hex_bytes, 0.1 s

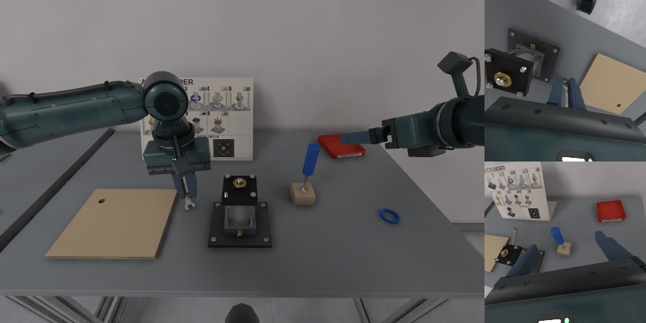R 257 216 368, -28 57 77, 94 0 34, 110. L -115 328 316, 1 100 0, -99 1 -12, 12. Base. Head 0 38. Camera 496, 0 62 79, 100 0 0

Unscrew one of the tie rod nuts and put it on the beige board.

80080080080080080000080F8D38C5809801A16FF9800800800800800
